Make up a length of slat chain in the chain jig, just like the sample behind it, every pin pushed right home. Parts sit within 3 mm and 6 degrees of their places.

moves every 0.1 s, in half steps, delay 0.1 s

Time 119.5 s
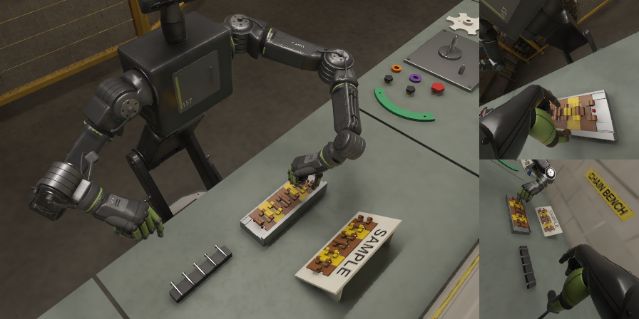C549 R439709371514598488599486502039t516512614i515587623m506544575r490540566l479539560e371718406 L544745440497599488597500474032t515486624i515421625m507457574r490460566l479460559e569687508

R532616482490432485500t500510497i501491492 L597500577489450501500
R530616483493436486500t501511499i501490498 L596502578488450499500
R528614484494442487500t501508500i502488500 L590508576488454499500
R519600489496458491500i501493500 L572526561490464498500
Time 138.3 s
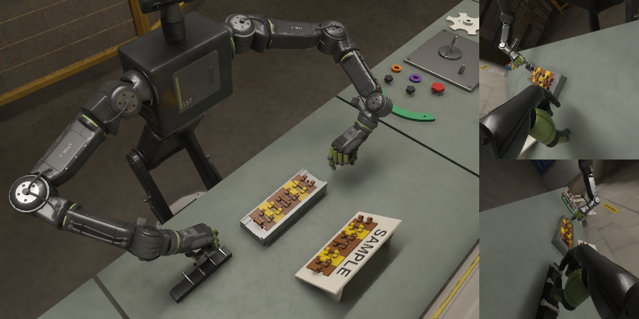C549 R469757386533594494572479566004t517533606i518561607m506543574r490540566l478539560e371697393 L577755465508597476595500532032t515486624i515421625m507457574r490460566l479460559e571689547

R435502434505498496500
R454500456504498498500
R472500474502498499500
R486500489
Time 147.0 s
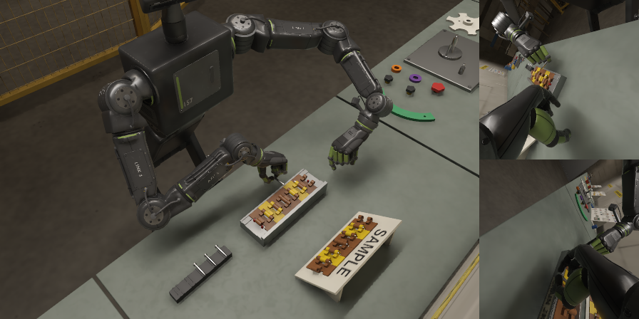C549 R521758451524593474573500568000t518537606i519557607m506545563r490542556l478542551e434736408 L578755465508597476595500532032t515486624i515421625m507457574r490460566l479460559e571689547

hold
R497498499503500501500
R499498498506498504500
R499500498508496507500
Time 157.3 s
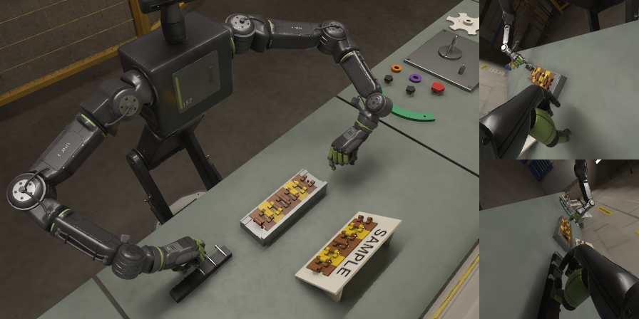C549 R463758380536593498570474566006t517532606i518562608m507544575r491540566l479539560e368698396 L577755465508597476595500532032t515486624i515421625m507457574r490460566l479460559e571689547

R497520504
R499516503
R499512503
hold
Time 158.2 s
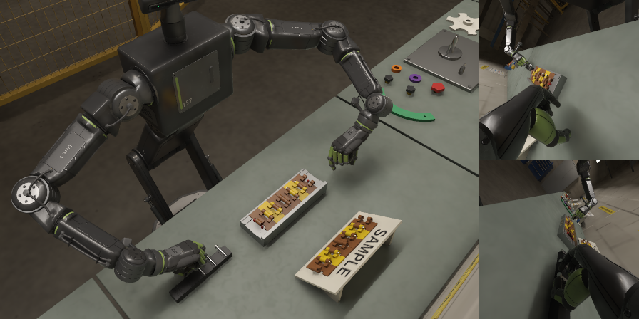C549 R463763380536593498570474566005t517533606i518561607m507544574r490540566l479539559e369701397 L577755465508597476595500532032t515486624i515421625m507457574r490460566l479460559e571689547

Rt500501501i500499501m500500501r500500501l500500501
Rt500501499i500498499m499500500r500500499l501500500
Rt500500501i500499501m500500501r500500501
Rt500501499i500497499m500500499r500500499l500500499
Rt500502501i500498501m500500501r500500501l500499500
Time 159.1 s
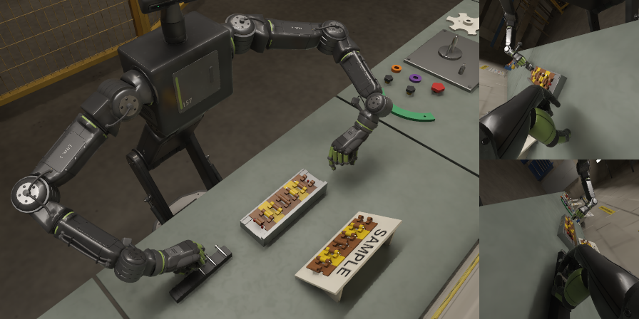C549 R463763380536593498570474566000t517537606i518557607m506543573r490540565l479539559e369701397 L577755465508597476595500532032t515486624i515421625m507457574r490460566l479460559e571689547

Rm500500497r500500497l501501497
Rt500505498m500500497r500500497
Rt500503499i501497499m500500497r500500497l500500498
Rt500502499m500500497r500500497l500500498
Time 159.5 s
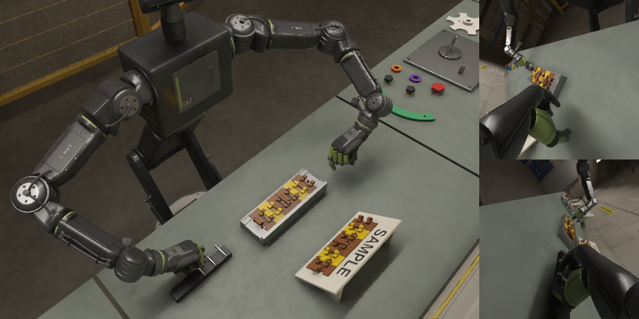C549 R463763380536593498571474566000t518537606i519557607m507543569r490540561l479540555e369701397 L577755465508597476595500532032t515486624i515421625m507457574r490460566l479460559e571689547

Rm500500497r500501498l500501498
Rt500503499m500501498
R500494500
R500488500r499502499
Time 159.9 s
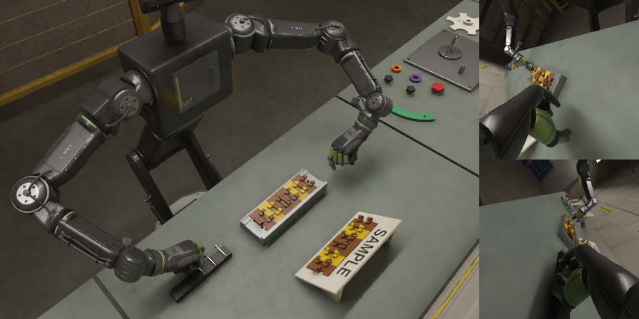C549 R463763380536593498571474566000t518537606i519557608m507544566r491541559l479540553e369701397 L577755465508597476595500532032t515486624i515421625m507457574r490460566l479460559e571689547

R499478503
R499474503
R499476503
R498480501
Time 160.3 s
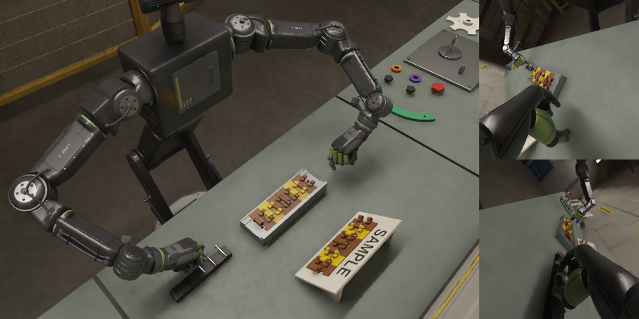C549 R463760380536593498571474566000t518537606i519557608m507544565r490542558l479541553e368699396 L577755465508597476595500532032t515486624i515421625m507457574r490460566l479460559e571689547

R498488501
R499494503
hold
hold
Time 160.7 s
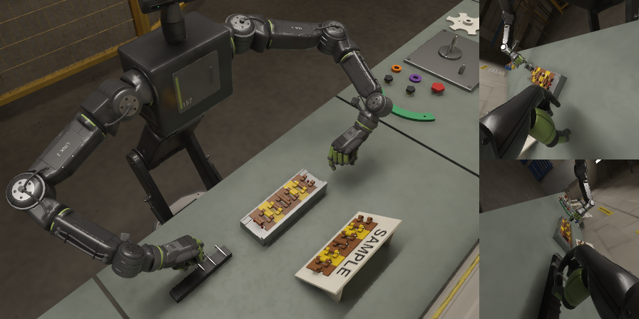C549 R463757380536593498570474566000t518537606i519557608m507544565r490542558l479541553e368698396 L577755465508597476595500532032t515486624i515421625m507457574r490460566l479460559e571689547

hold
R502498508
R507498514499500503500
R513496527497500504500
R520494541495498504500
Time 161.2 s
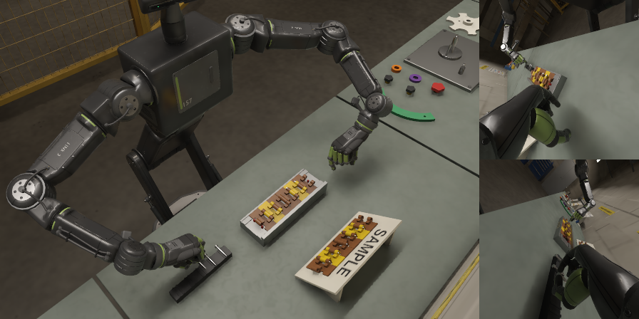C549 R464757382534594498571476566000t518537606i519557608m507544565r490542558l479541553e368698396 L577755465508597476595500532032t515486624i515421625m507457574r490460566l479460559e571689547

R525494557493498508500
R533492568492500511500
R539490581490500512500
R543492588490500512500
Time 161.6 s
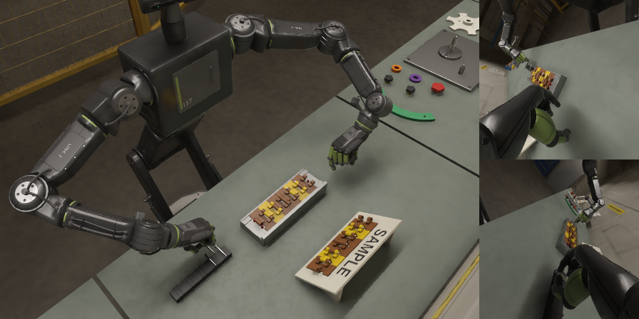C549 R470756395528596493572484568000t517537606i519557608m507544565r490542558l479541553e369699395 L577755465508597476595500532032t515486624i515421625m507457574r490460566l479460559e571689547

R547492588490500512500
R551492586490500512500t501503498i500496498
R555494582492500511500t501504498
R558498578495502507500m500500499r500500499l500501499
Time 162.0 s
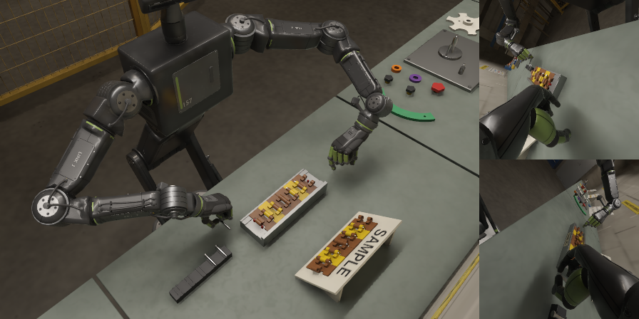C549 R481755413520597486572495569000t518537606i519557608m507544565r490542558l479541553e380708393 L577755465508597476595500532032t515486624i515421625m507457574r490460566l479460559e571689547

R563500574495502504500
R566500572t500503499i500497499
R569502569498500501500
R571504563
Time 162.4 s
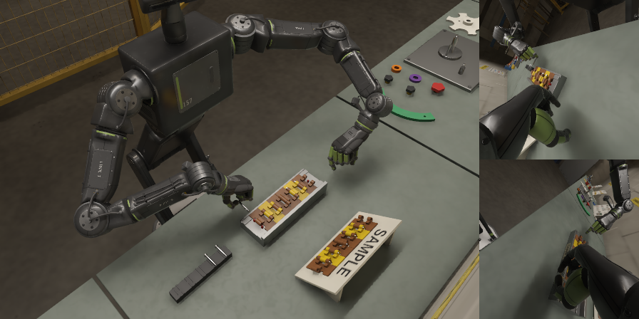C549 R495756429516597484572500569000t518537606i518557608m507544564r490542557l478542552e400723394 L578755465508597476595500532032t515486624i515421625m507457574r490460566l479460559e571689547

R566504557l500500501
R558504552t501504498i501496498
R547504542t501505497i501495497m500500499l500500499
R535502532t501504498i501496498r500501499
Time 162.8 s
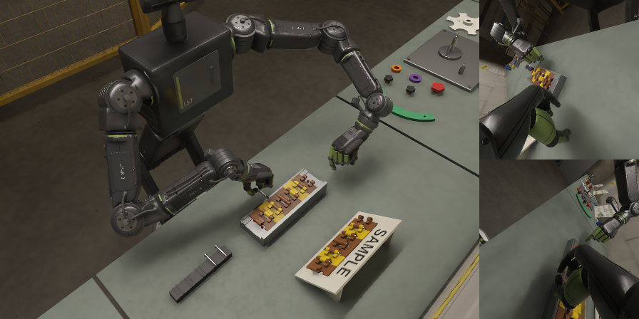C549 R510757441515597483572500569000t518537606i519557608m507544564r490542557l478542552e420731399 L578755465508597476595500532032t515486624i515421625m507457574r490460566l479460559e571689547

R524500522
R513500514t500503498i500497498l501500500
Rm500500501r500500501l501500501
R498498501r500499501
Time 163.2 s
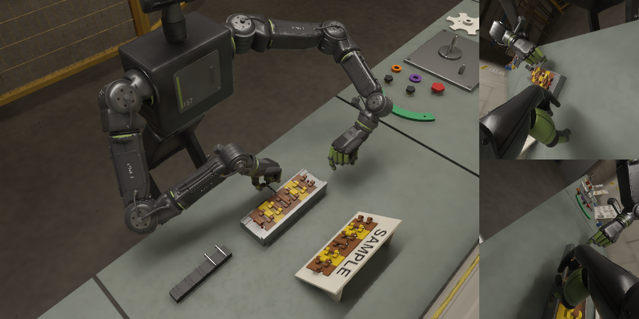C549 R515758445516597483572500569000t518537606i518557608m507544563r490543556l478542551e428733402 L578755465508597476595500532032t515486624i515421625m507457574r490460566l479460559e571689547

Rr500499501
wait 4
R496498497
hold
hold
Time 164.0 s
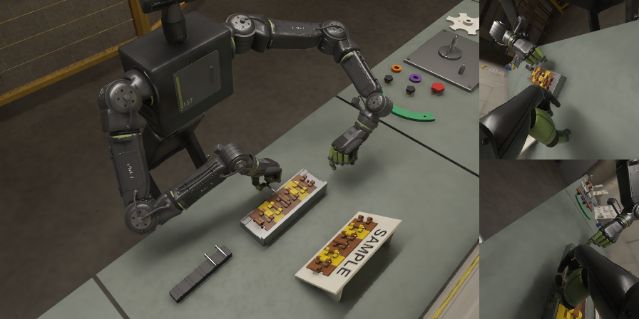C549 R515758445516597483572500569000t518537606i518557608m507544564r490542557l479542552e428733402 L578755465508597476595500532032t515486624i515421625m507457574r490460566l479460559e571689547

hold
R497500499500498500500
R496502497499496498500
R498504496
R499506498499498498500
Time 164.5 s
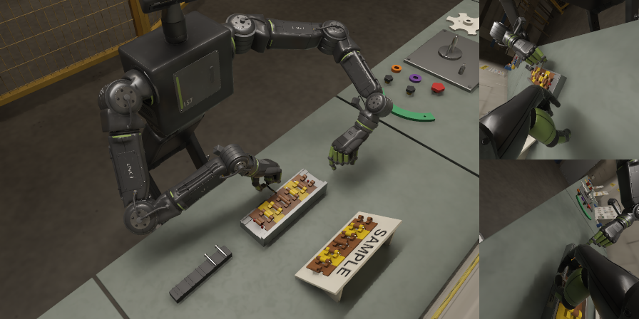C549 R515758444516597483571500570000t518537606i518557608m507544564r490542557l479542552e427732402 L578755465508597476595500532032t515486624i515421625m507457574r490460566l479460559e571689547

R501502497499498498500
R500500496
R502498495
R504498494
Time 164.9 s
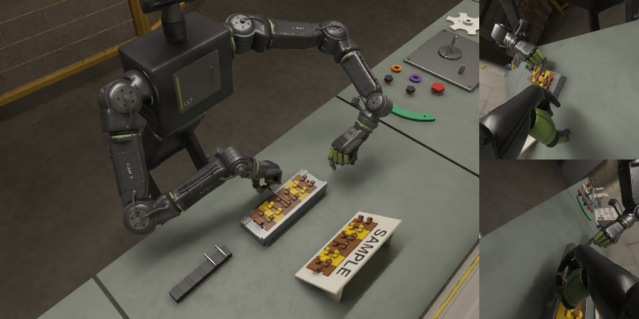C549 R515759444518597483571500571000t518537606i518557608m507544564r490542557l479542552e427732402 L578755465508597476595500532032t515486624i515421625m507457574r490460566l479460559e571689547

R504496494
R505496493
R507498492
R508498489
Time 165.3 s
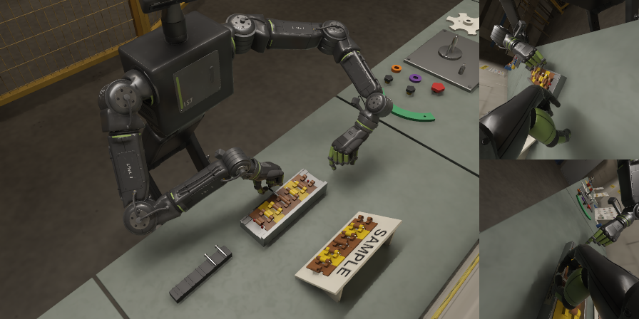C549 R517759442518597483571500571000t518537606i518557608m507544564r490542557l479542552e428732402 L578755465508597476595500532032t515486624i515421625m507457574r490460566l479460559e571689547

R511498486
R514498482
R514498482
R514498482t500502499i500498499m500500501
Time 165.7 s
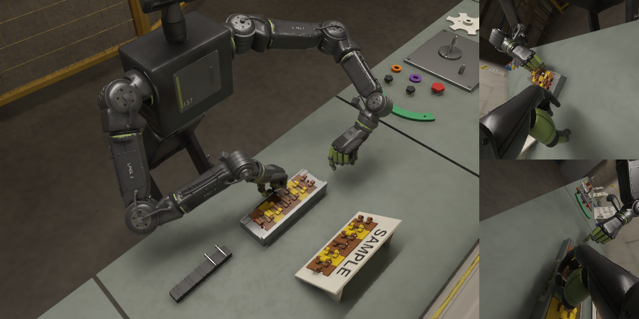C549 R519759439518597483571500571000t518537606i518557608m507544564r490542557l479542552e429731401 L578755465508597476595500532032t515486624i515421625m507457574r490460566l479460559e571689547

R508496489t500501500i500499500m500500501
Rt500499500i500501500m500500499
Rt500496500i500503500m500500499
Rt500495500i499504499
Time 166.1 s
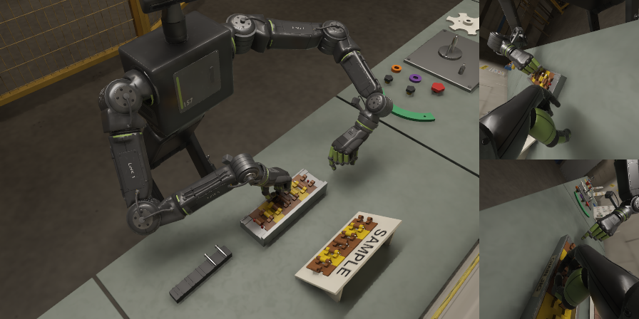C549 R522759437518597483571500571000t518536606i518557608m507544565r490542557l479542552e430730400 L578755465508597476595500532032t515486624i515421625m507457574r490460566l479460559e571689547

Rt500497500i499504500m500499504r500500502l500499502
Rm500500506l501498503
Rm500500506r500498506l501498503
R496498502m500500506l501498503
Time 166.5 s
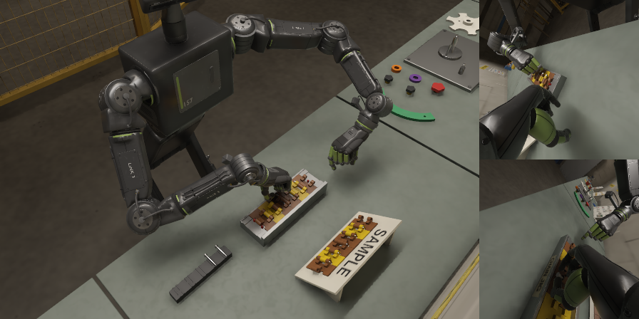C549 R522759437518597483571500571005t518532606i518561608m507544568r490542559l479540554e430730400 L578755465508597476595500532032t515486624i515421625m507457574r490460566l479460559e571689547

R489500510497506499500m500499504r500499505l500499503
R484500517494512496500t500504501i501496500m500500503r500500503l500500504
R485500514496512495500t500502500i500497499
R493498508497510495500t500504500i501496500
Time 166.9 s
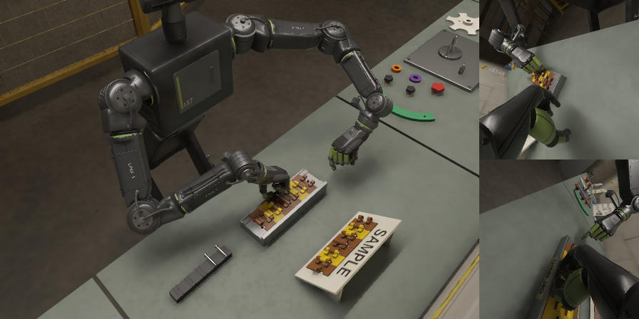C549 R520759439518596480574500568004t518533606i518561608m507543573r490540565l479539558e429731402 L578755465508597476595500532032t515486624i515421625m507457574r490460566l479460559e571689547

R501500497i501495500
R506500490
R511498486t500502500i500495500
R510498488t500502500i500496500
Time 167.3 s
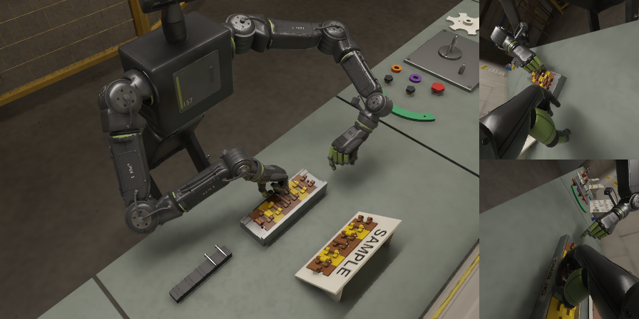C549 R520759439519596478577500564000t518537606i519555608m507544574r490540566l479539559e428732403 L578755465508597476595500532032t515486624i515421625m507457574r490460566l479460559e571689547

R506498490t500502500
R504498494t500503500
R503498496t500504500
R499498498t500502500
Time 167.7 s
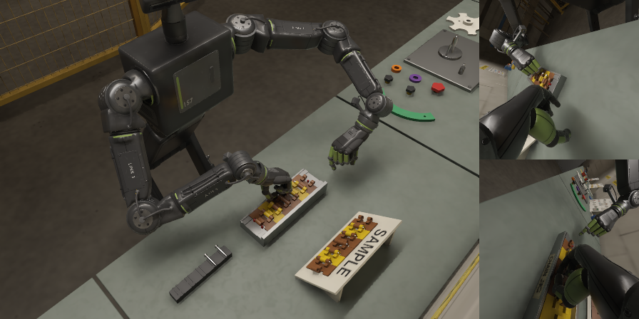C549 R523759436519596478577500564000t518539606i519552608m507544574r490540566l479539559e430732402 L578755465508597476595500532032t515486624i515421625m507457574r490460566l479460559e571689547

R493494503t500502498i501496498l500500499
R486490509t500505496i501493496m500500497r500500497l500500497
R482478509t500504497i501494497l501500497
R477470498i501495497
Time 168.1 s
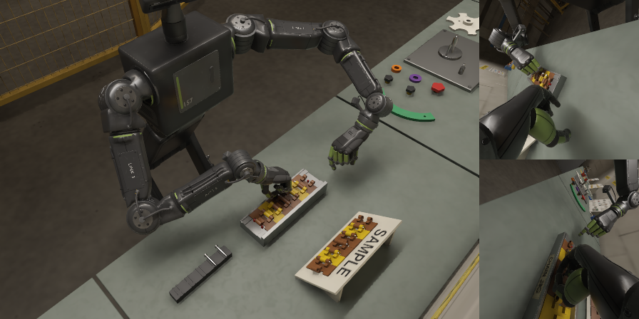C549 R522758437519596478577499564000t518540606i519551608m507544573r490540565l479539558e430732402 L578755465508597476595500532032t515486624i515421625m507457574r490460566l479460559e571689547

R462478472503500496500t501503498i501497498l501500500
R442492444506498495500t500499499i500503499m499500502r500500502l500500502
R426500425508496494500t500497500i499506500
R417504416510496493500t500496501i499507501m500500502r500500502
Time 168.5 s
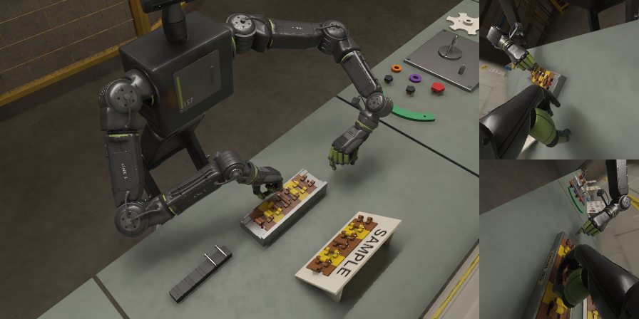C549 R514755432521596480576497565000t518540606i520552607m506544571r490540563l479539557e420729398 L578755465508597476595500532032t515486624i515421625m507457574r490460566l479460559e571689547

R416506414510498493500i499505501m500500502r500500502l500500502
R416504414509498491500t500496501i499504500m500500501l500500501
R416504414509496491500
R418506413510496493500t500497500i500503500
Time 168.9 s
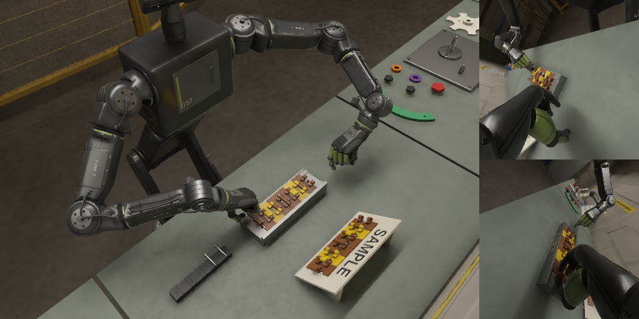C549 R496756414527595487574488566001t518536607i518559608m506544574r490540566l479539560e393718393 L577755465508597476595500532032t515486624i515421625m507457574r490460566l479460559e571689547

R419506415510496493500i500502500
R420506419510496493500t500498500i500502500
R433504430508498494500
R444502445506498495500
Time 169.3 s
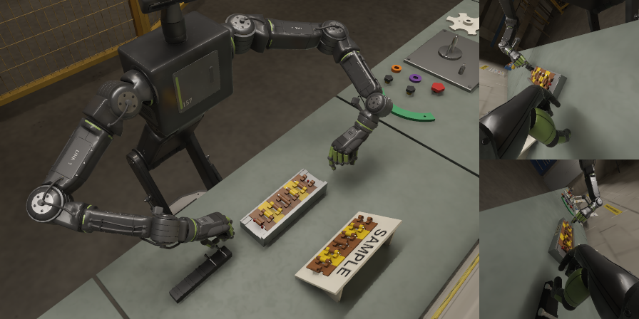C549 R479757395533594495572479566005t518533607i518561608m506544574r490540566l479539560e376706394 L577755465508597476595500532032t515486624i515421625m507457574r490460566l479460559e571689547

R462500463505498496500t500499500
R476500478
R489500492
hold
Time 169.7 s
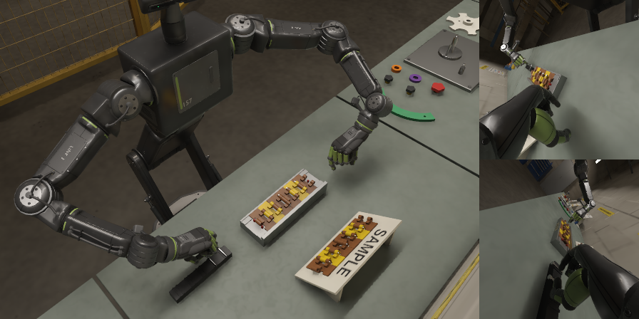C549 R470758386536593498570474566006t518531607i518562608m506544574r490540566l479539560e371702396 L577755465508597476595500532032t515486624i515421625m507457574r490460566l479460559e571689547

hold
R499498503
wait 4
R499498503
hold
hold
hold
R500506504
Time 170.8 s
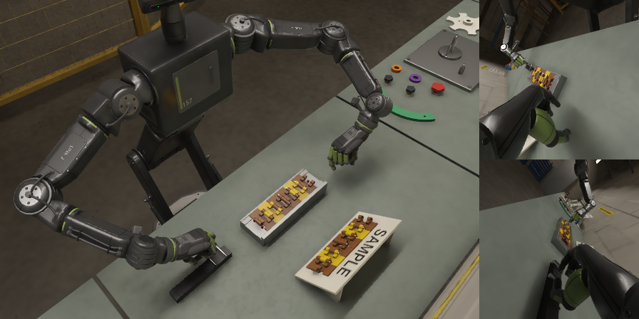C549 R470758386536593498570474566007t518531607i518562608m506544574r490540566l479539560e371702396 L577755465508597476595500532032t515486624i515421625m507457574r490460566l479460559e571689547

R502512508
R500518509
R499520507
R500518504
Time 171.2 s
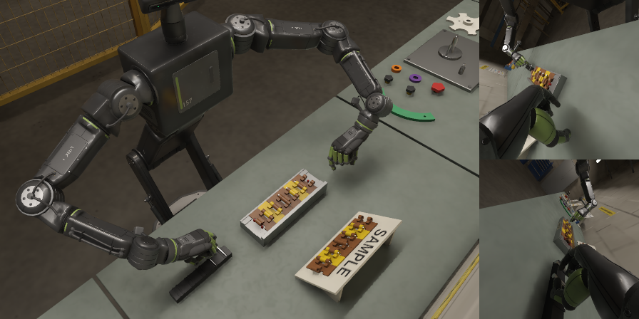C549 R470761387536593498570474566007t518531607i518562608m506544574r490540566l479539560e371703396 L577755465508597476595500532032t515486624i515421625m507457574r490460566l479460559e571689547

R499512503
R498506501
hold
hold
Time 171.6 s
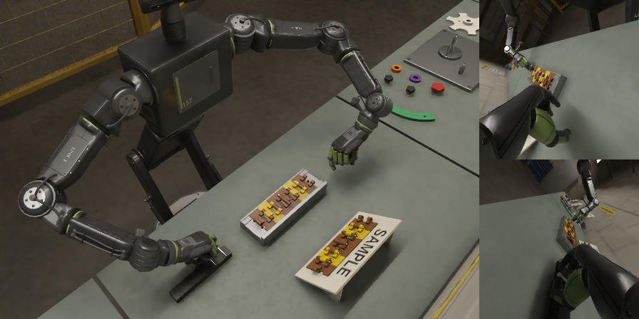C549 R470764387536593498570474566007t518531607i518562608m506544574r490540566l479539560e372705397 L577755465508597476595500532032t515486624i515421625m507457574r490460566l479460559e571689547

Rt500501500i500499500
Rt500503499i500497499m500500499r500500499l500500499
Rt500503500i500497500m500500501l500501500
Rt500502499i500498499m500500499l500501500
Rt500501500i500499500m500500501l500500501
Rt500501499i500498499m500500499l500499500
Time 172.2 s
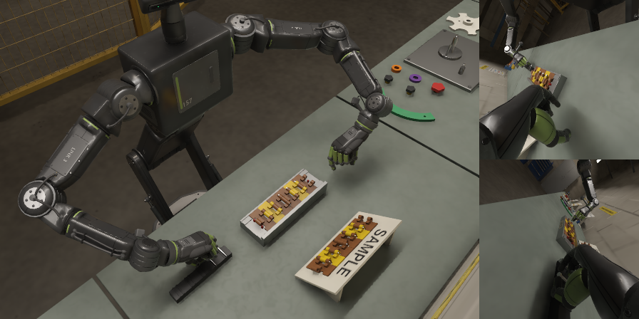C549 R470764387536593498570474566003t518534606i518560608m506543574r490540566l479540559e372705397 L577755465508597476595500532032t515486624i515421625m507457574r490460566l479460559e571689547

Rt500502501i500498501m500500501r500500501
Rt500501500i500498500m500501500r499500500
Rt500502501m500500501
Rt500502499i500498499m500500499
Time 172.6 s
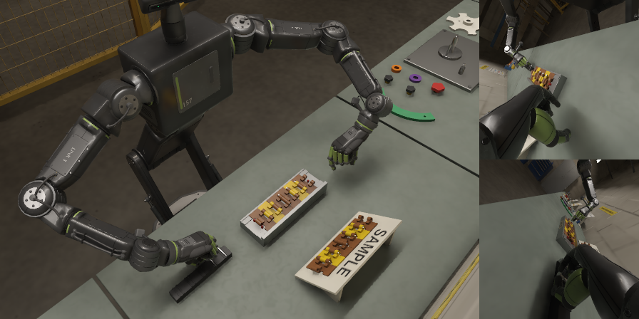C549 R470764387536593498570474566000t518535606i518558608m506543574r490540566l478539559e372705397 L577755465508597476595500532032t515486624i515421625m507457574r490460566l479460559e571689547

Rt500504497i501495497m500500497r500500497l501501498
Rt501506496i502493496m500500497
Ri501494497m500500497r500500497l501501497
Rt501506497i501494497m500500497r500500497
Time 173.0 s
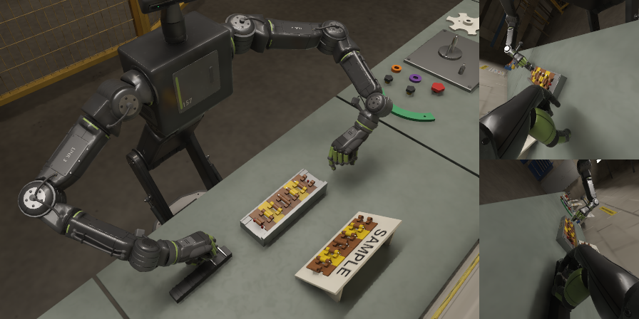C549 R470764387536593498570474566000t518537605i519557607m506544571r490540564l479539558e372705397 L577755465508597476595500532032t515486624i515421625m507457574r490460566l479460559e571689547

Rm500500497l500500498
Rm500500497r500500497l500500498
Rm500500497l500500498
Rm500500497r500501497l501501498
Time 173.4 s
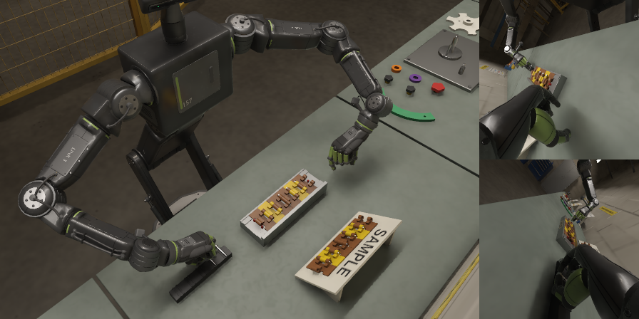C549 R470764387536593498570474566000t518537605i519556607m506544568r490540561l479540555e372705397 L577755465508597476595500532032t515486624i515421625m507457574r490460566l479460559e571689547

hold
R499492503i501494497m500500497r500501498l500501498
R499486503
R498480501
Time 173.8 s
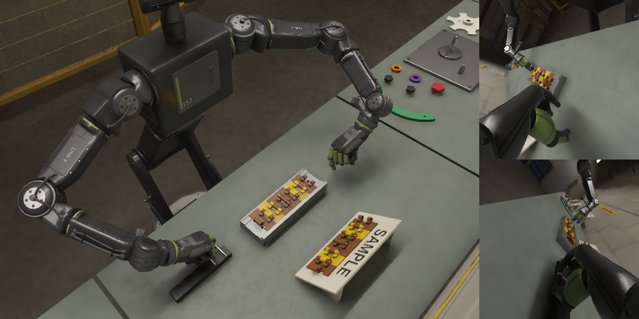C549 R470763387536593498570474566000t518537605i519556607m506544565r490541558l479541553e371705397 L577755465508597476595500532032t515486624i515421625m507457574r490460566l479460559e571689547

R498474501m500501499r500501499l500501499
R499474503
R499480503
Rr500501499
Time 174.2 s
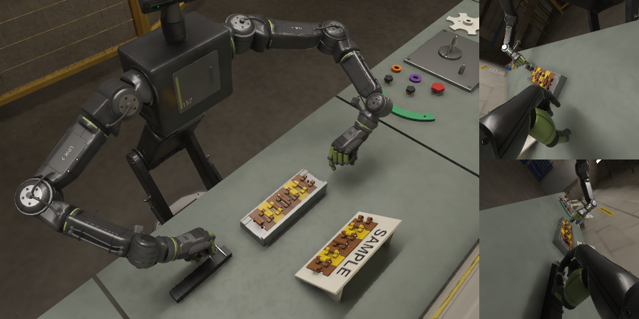C549 R470759387536593498570474566000t518537605i519556607m506545563r490542557l478542551e371702396 L577755465508597476595500532032t515486624i515421625m507457574r490460566l479460559e571689547

R498496501
hold
hold
hold
R502498508
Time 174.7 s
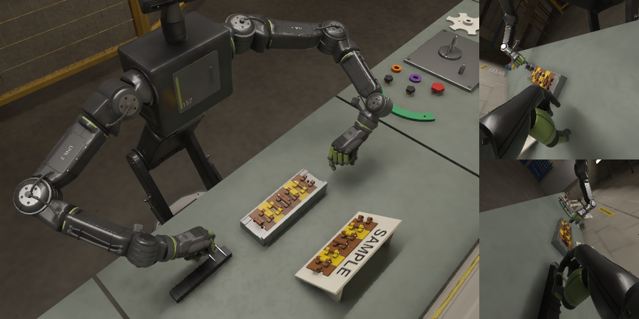C549 R470757387536593498570474566000t518537605i519556607m506545562r490542556l478542551e370702396 L577755465508597476595500532032t515486624i515421625m507457574r490460566l479460559e571689547

R506496517499498503500
R511494532495498504500
R516494543493500508500
R523492560490500512500
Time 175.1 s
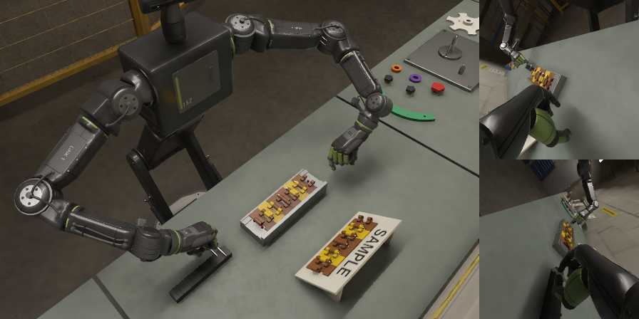C549 R472757392533594497570477567000t518537605i519556607m506545562r490542556l478542551e371702395 L577755465508597476595500532032t515486624i515421625m507457574r490460566l479460559e571689547

R530490575489500514500
R537490585488500512500
R541492589488500512500
R549494587488500512500
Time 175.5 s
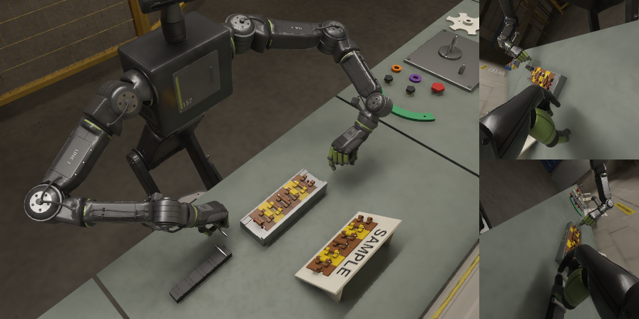C549 R479756408524596489572490569000t518537605i519556607m506545562r490542556l478542551e376705394 L577755465508597476595500532032t515486624i515421625m507457574r490460566l479460559e571689547

R556496584491500509500
R563500579495500507500
R566502572495500504500
R565504562
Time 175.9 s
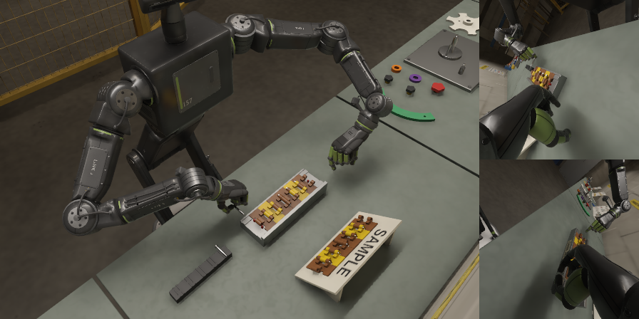C549 R492756425517597484572499570000t518537605i519556607m506545562r490542556l478542551e394719393 L578755465508597476595500532032t515486624i515421625m507457574r490460566l479460559e571689547

R561506553
R550504544
R539502534
R524502522
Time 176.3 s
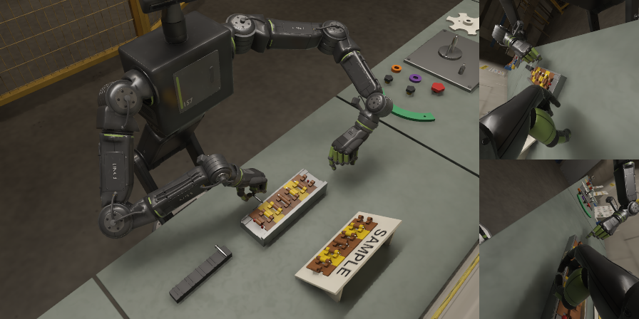C549 R505757436517597483572500570000t518537605i519556607m506545562r490542556l478542551e413728397 L578755465508597476595500532032t515486624i515421625m507457574r490460566l479460559e571689547

R512500512
R505498506
hold
R497498499
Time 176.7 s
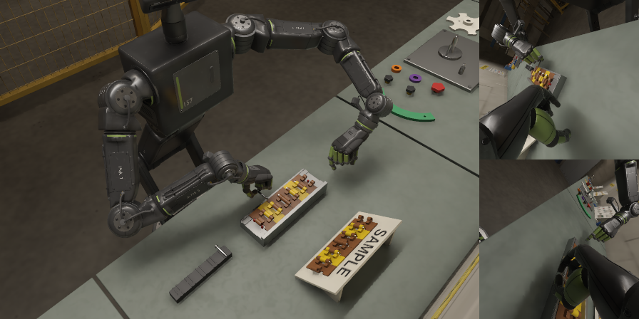C549 R508758438517597483572500570000t518537605i519556607m506545562r490542556l478542551e418730399 L578755465508597476595500532032t515486624i515421625m507457574r490460566l479460559e571689547

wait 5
R496498497
hold
hold
hold
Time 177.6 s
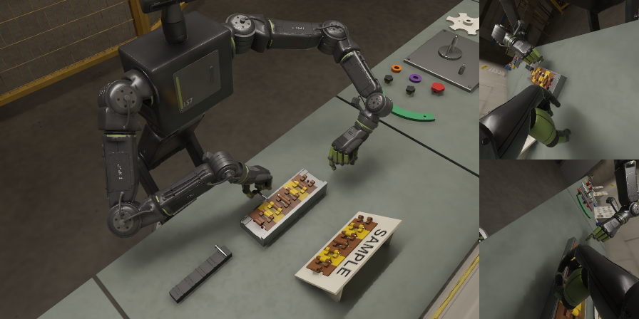C549 R508758438517597483572500570000t518537605i519556607m506545562r490542556l478542551e418730399 L578755465508597476595500532032t515486624i515421625m507457574r490460566l479460559e571689547

R500506500499502498500
R503512496
R503508496
R503500496
R503498496
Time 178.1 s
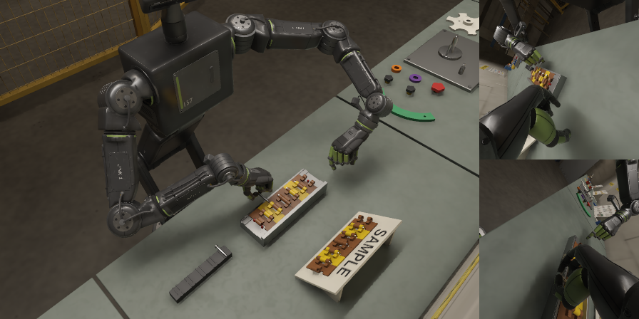C549 R508759437517597482572500569000t518537605i519556607m506545562r490542556l478542551e418731399 L578755465508597476595500532032t515486624i515421625m507457574r490460566l479460559e571689547

R502498495
R504498494
R505498493
R506498490
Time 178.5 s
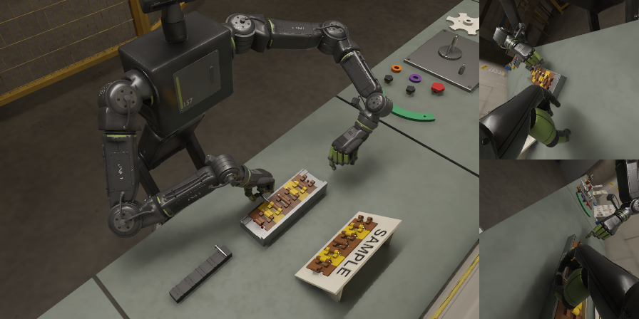C549 R510760436517597482572500569000t518537605i519556607m506545562r490542556l478542551e418730399 L578755465508597476595500532032t515486624i515421625m507457574r490460566l479460559e571689547

R507498488
R511498486
R513496485
R514496482
